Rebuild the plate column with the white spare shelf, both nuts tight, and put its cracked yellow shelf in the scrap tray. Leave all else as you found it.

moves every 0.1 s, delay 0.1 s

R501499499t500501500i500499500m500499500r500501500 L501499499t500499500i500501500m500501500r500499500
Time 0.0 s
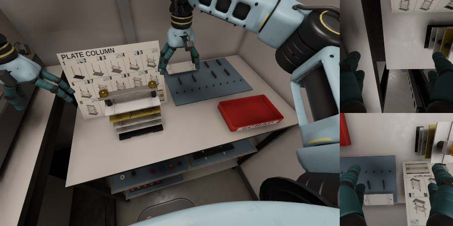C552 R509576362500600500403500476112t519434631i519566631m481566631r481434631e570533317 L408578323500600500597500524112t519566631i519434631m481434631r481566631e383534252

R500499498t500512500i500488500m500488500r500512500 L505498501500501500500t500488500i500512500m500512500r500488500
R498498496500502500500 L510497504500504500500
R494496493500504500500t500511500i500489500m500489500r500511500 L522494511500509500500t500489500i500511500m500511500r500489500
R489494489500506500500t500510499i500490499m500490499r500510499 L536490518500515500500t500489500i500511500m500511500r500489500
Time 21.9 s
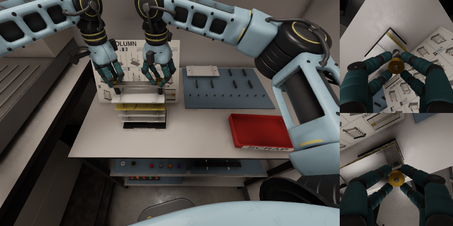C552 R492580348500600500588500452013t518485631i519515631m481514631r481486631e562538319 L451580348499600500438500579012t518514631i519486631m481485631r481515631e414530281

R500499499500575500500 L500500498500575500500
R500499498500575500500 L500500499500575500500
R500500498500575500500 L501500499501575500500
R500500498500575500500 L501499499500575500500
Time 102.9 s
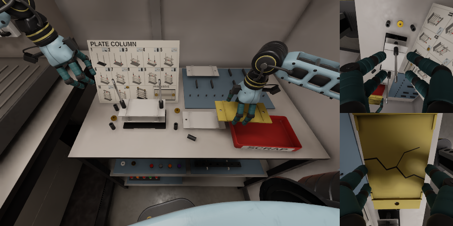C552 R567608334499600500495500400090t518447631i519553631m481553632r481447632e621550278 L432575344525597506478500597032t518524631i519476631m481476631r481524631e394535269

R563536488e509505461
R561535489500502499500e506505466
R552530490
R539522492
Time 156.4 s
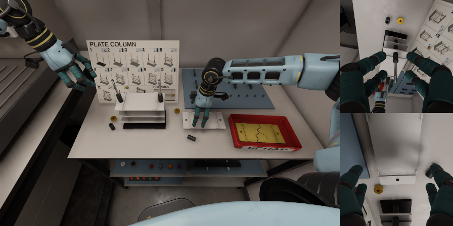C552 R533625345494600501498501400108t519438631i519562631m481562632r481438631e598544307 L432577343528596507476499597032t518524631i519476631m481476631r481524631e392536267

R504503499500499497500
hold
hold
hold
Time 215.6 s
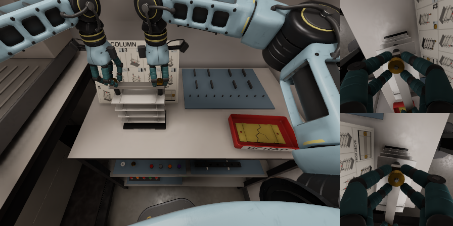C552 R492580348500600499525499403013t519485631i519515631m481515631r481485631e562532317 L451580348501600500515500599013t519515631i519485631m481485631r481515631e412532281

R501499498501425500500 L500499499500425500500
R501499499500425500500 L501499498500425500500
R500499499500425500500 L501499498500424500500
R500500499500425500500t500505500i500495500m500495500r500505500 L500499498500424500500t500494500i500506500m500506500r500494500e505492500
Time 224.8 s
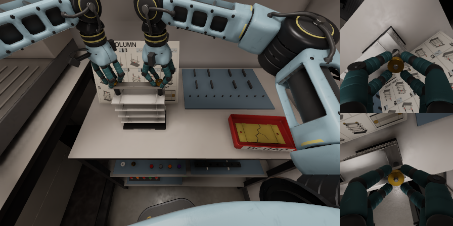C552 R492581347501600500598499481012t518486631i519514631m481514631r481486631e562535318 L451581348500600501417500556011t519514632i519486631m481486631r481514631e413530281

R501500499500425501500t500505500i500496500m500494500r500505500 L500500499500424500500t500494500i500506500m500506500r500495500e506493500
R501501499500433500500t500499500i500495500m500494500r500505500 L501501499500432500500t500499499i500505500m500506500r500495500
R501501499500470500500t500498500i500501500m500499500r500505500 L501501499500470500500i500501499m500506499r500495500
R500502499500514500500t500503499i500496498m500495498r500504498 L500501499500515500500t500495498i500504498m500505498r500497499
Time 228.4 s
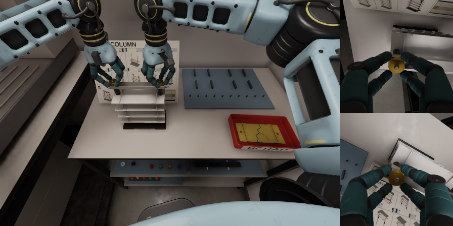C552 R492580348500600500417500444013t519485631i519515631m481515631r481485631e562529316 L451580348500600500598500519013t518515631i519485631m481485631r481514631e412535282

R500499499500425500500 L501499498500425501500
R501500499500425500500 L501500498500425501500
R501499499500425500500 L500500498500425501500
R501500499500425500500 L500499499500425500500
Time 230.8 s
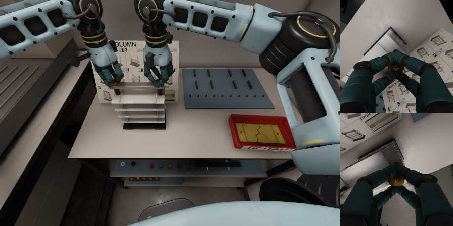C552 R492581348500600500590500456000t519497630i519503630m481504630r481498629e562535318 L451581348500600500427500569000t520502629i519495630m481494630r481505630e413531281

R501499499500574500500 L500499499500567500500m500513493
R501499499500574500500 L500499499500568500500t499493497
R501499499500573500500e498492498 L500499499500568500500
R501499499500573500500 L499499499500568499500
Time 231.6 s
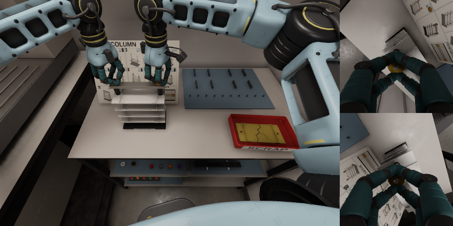C552 R492581348500600500445500416000t519497630i519503630m481504630r481498629e562530317 L451581348500600499568500573000t520502629i519495630m481498628r481504630e412534282

R501497498500573500500t499501499i500495497m500495497r500503498 L500498500501567500500t499501500i500505497m500502499r500495497
Rt499492500i500507500m500507500r500491501 L500497500t499510502i500494500m500491502r500506500
R501496498499507500500t499489501i500511501m500511501r500487502 L500497500500507500500t499513502i500489501m500487503r500510501
R501496498500466500500t499489501i500512501m500512501r500486502 L500497499500469500500t499513502i500488502m500486503r500512501
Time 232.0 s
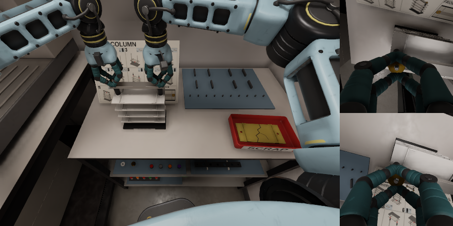C552 R492581347500600500403500478000t519495630i519504630m481505630r481497629e562528316 L451581348500600500599500512000t519504629i519495630m481497628r481505630e412535282

R501498499500440500500t500491501i500511501m500510501r500488501 L500498499500445500500t499509501i500490501m500488502r500510501e503494500
R500500499500430500500t500497501i500505501m500505501r500492501 L500499499500435500500t500503501i500496501
R500500499500427500500t500501500i500501500m500500501r500499500 L500499499500433500500t500499500i500499500m500499500r500501500
R500499499500427500500t500502500i500498500r500502500 L500500498500433500500i500502500m500502500r500498500
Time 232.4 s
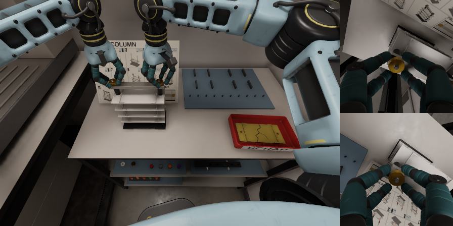C552 R492580348500600500422500437017t519483631i519516631m481517631r481483631e562530317 L451580348500600500586500552017t518517631i519484631m481483631r481517631e412534282

R500499498500427500500m500498500e498505502 L501500498500433500500
R501500498500427500500r500502500 L501499498500433500500
R500500499500427500500 L501499499500432500500
R500500499500427500500r500501500 L500499499500432500500
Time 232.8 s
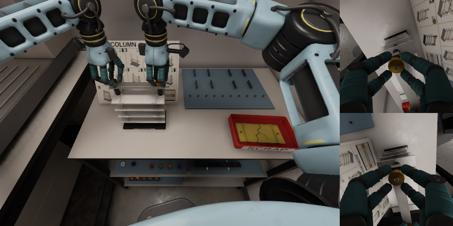C552 R492580347500600500491500400014t518485631i519515631m481515631r481484631e562532317 L451581348500600500529500596013t518515631i519485631m481485631r481515631e412532281

R500499499500426500500 L500500499500432500500
R501499498500426500500 L500500498500433500500
R501499498500426500500 L500499498500433500500
R501500498500427500500 L500499498500433500500
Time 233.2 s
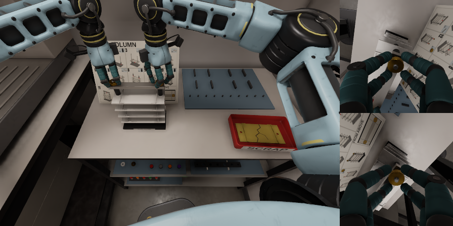C552 R492581348500600500565500424013t518485631i519515631m481515631r481485631e562534318 L451581348500600500457500590013t518515631i519486631m481485631r481515631e412531281

R500500499500427500500 L500499499500433500500
R500500499500427500500t500505500i500495500m500495500r500505500 L500499499500433500500t500495500i500505500m500505500r500495500e506493501
R500500499500427501500e498503501 L500499499500433500500
R500500499500427501500t500505500i500495500m500495500r500505500 L500500498500432500500t500495500i500505500m500505500r500495500
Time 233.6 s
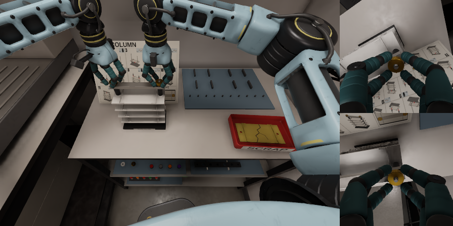C552 R492581348501600500600499494012t518486631i519514631m481514631r481486631e562536318 L451581348500600500408500538012t518514631i519486631m481486631r481514631e413530281

R501500499500427501500t500505500i500495500m500495500r500505500 L501501498500432500500t500495500i500501500m500505500r500495500
R501501498500438500500t500505500i500495500m500495500r500505500 L501501498500443500500t500495500i500499500m500505500r500495500
R501501499500460500500t500499500i500499500m500495500r500505500 L500501499500463500500t500500499m500500499r500495500
R500500499500480500500t500503499i500494498m500495498r500505498 Lt500498498i500505498m500504498r500496498
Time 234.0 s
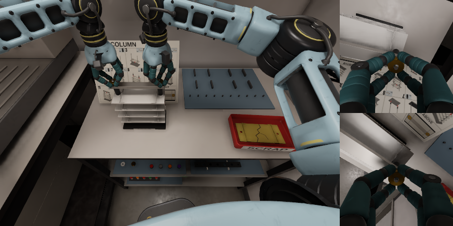C552 R492581348500600500575500566001t519492631i519509632m481508631r481491631e562537319 L451581348500600500405500468002t519508631i519489631m481491631r481508631e414527280

R500500498t500508496i500487494m500488494r500513494 Lt500493497i500513495m500511495r500490495
Rt500512495i500481491m500483491r500518491 Lt500488494i500519491m500519491r500485491
Rt499509496i500486493m500487493r500514493 Lt500488495i500519491m500518491r500484491
R500499498500504500500t499506497i500487493m500487493r500513493 L500499499500504500500t500490495i500515492m500516492r500486492
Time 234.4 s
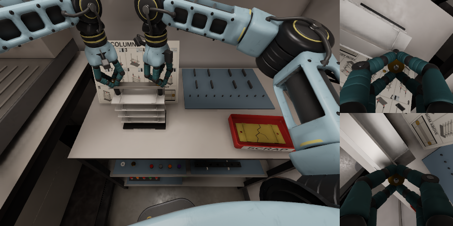C552 R492581348500600500562500578000t519497629i519504630m481504630r481495630e562537319 L451581348500600500412500453000t519506630i519493630m481493630r481505630e414527280

R500499498500523500500i500488494m500490495r500512494 L500499499500523500500t499490495i500516491m500517491r500484491
R500499498500545500500t499505498i500489494r500511494 L500499499500545500500
R500500498501563500500t499506497i500487493m500489494r500512493 L500499498500563500500
R500500498501572500500t499507496i500485492m500487492r500514492 L500499499500572500500
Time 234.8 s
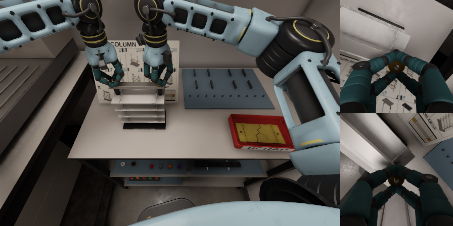C552 R492581347500600500576500565000t520498629i519504630m481503629r481497630e562537318 L451581348500600500405500470000t519505629i519494630m481494630r481505630e414528280

R500499499501575500500t499509495i500484491m500485491r500515491 L500499499500575500500
R500499499500576500500t499509496e497493499 L500499499500576500500
R500499499500576500500m500485492 L499499499500576500500
R500499499500576500500 L500499499500576500500t499491496
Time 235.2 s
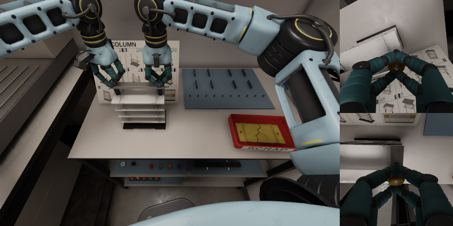C552 R492581348500600501600500503000t520497629i519504630m481503629r481497629e562536318 L451581348500600500407500537000t519505629i519494630m481494630r481505630e413530281

R500499499500575500500 L500499499500575500500
R500499499500575500500 L500499499500575500500
R501499499500575500500 L500499499500575500500
R501499499500576500500r500515492 L500499499500576500500i500517491
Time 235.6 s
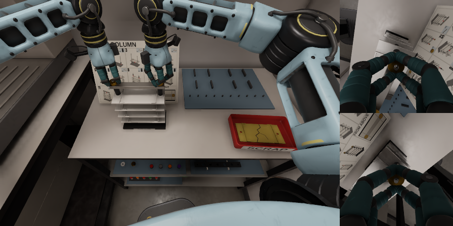C552 R492581348500600500562500422000t520497630i519504630m481503630r481497629e562534318 L451581348500600500474500597000t519504629i519493630m481494630r481505630e412532282

R501499499500576500500m500484491 L500499499501576500500
R501499499500572500500i500484491 L500499499501572500500r500483491e500502500
R501500499500553500500t499508496i500486493m500486493r500512494 L500499499501553500500
Rt499509495i500485492m500483491r500514492 Li500515492
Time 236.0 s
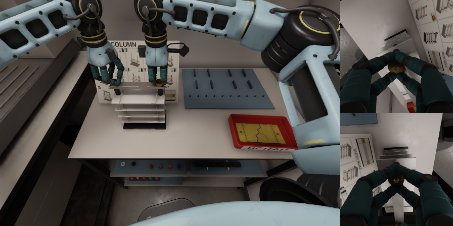C552 R492581348500600500486500401000t520497630i519503630m481505630r481498629e562532318 L451581348500600500553500585000t519503629i519495629m481497629r481504629e412534282

R501500499500513500500t499510495i500484491m500482490r500515492 L499499499t499493497
L499499499500504500500i500515492
R501500499500498500500 L500500499500499500500r500482490
Rm500480489 Li500516492m500513493
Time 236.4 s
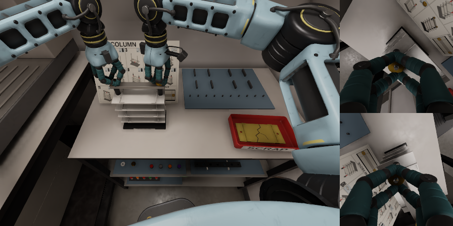C552 R492581348500600500460500408000t520496630i519503630m481507631r481498629e562532317 L451581348500600500573500568000t520501628i519495629m481498628r481506631e412533282

hold
hold
Lt499493496
Rt499509495i500485491m500480489r500514492 Lt499494497i500515492m500513493r500481490
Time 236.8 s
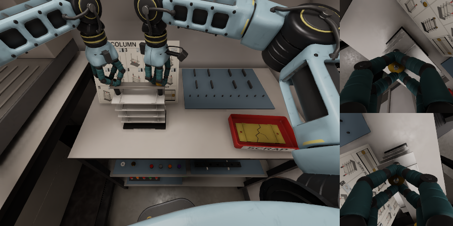C552 R492581348500600500463500407000t520497630i519504630m481507632r481497630e562532318 L451581348500600500572500569000t519502629i519495630m481498629r481508631e412533282

Rt499501498i500494496m500490494r500505496 Lt499501499i500506496m500503497r500490494
Rt499490501i500508500m500504498r500491500 Lt499511502i500493500m500491501r500503498
Rt499485502i500514502m500510500r500485502 Lt499516503i500487502m500484503r500510500
Rt499485502i500517502m500510500r500484502 Lt499517503i500485502m500483503
Rt499490501i500515502m500509501r500485502 Lt499512502i500486502m500484503
Rt500497500i500507500m500504500r500493501 Lt500504500i500493500m500492501
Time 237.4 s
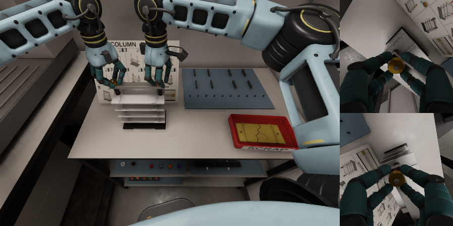C552 R492581348500600500462500407017t519483631i519516631m481516631r481484631e562532317 L451581348500600500572500569017t518517631i519484631m481484631r481516631e412533282

Ri500501500r500499500 L501499498t500499500i500499500m500498500
R500496499t500494500i500505500m500507500r500495500 L501496498t500505500i500495500m500495500r500508500
R500490499t500494500 L501490498
R501480498t500495500 L500480498t500505500
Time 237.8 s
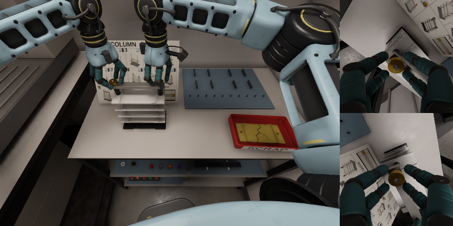C552 R492581348500600500462500407024t519480631i519520631m481519631r481480631e562532317 L451581348500600500572500569024t518520631i519480631m481479631r481519631e412533282

R502468496 L498468496
R508462490 L492462490
R520465478 L481465479
R531472467 L469472468
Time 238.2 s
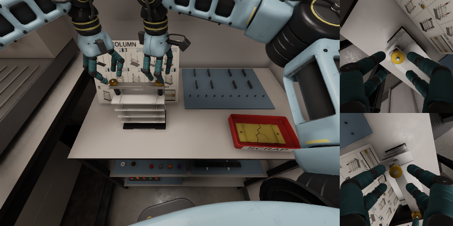C553 R493571346500600500462500407034t518475631i519525631m481525631r481475631e562529316 L450572346500600500572499569033t518525631i519475631m481475631r481525631e412530281

R540479458 L460479459
R541484457 L459483457
R535488464 L465489464
R525493475 L476493474
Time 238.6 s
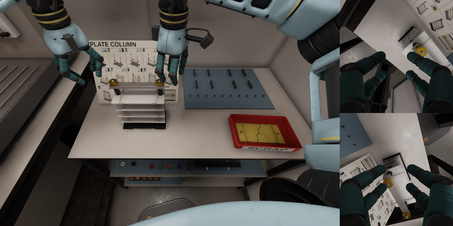C552 R503565336499600501462501407034t518475631i519525631m481525631r481475631e575526313 L440565337500600501572499569034t518525631i519475631m481475631r481525631e401528272

R514497486 L487497486
hold
hold
hold
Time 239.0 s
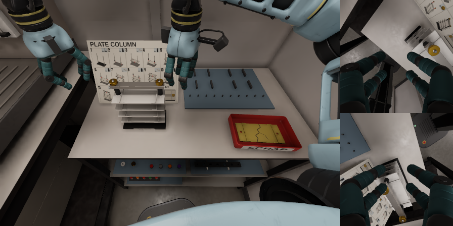C552 R509564330500600500462500407034t518475631i519525631m481525631r481475631e581526311 L433564331500600501572499569034t518525631i519475631m481475631r481525631e395528267

R501499498 L500499498
hold
hold
hold
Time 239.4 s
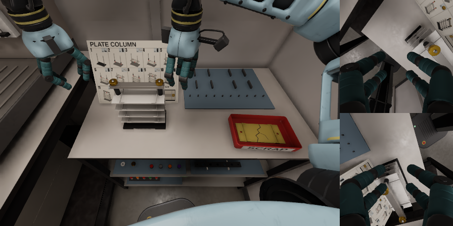C552 R509563330500600500462500407034t518475631i519525631m481525631r481475631e581526311 L433563330500600500572500569034t518525631i519475631m481475631r481525631e395528267

hold
hold
hold
hold
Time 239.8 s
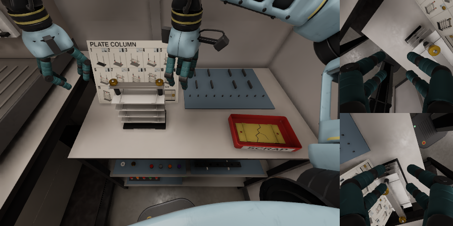C552 R509563330500600500462500407034t518475631i519525631m481525631r481475631e581526311 L433564330500600500572500569034t518525631i519475631m481475631r481525631e395528267

hold
hold
hold
hold
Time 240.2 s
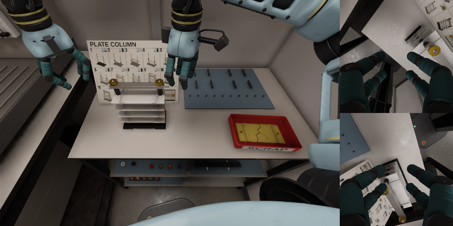C552 R509563330500600500462500407034t518475631i519525631m481525631r481475631e581526311 L433564330500600500572500569034t518525631i519475631m481475631r481525631e395528267

done
